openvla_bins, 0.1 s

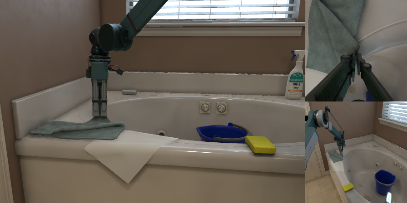R -225 41 1087, -4 98 19, -14 -20 97, 3. Camera 847, 0 -97 -23

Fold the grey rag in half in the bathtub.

133 122 116 135 119 128 2
